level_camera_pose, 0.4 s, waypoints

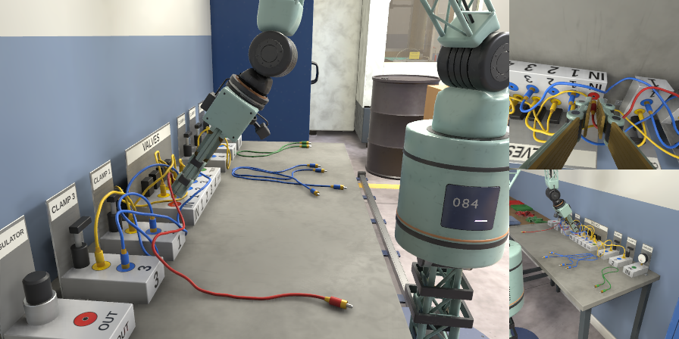R -161 310 848, -59 81 5, -12 -2 -99, 11. Camera 1249, 0 31 95, 100 1 0
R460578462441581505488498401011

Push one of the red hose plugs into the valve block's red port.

R460580463441581507488500401000
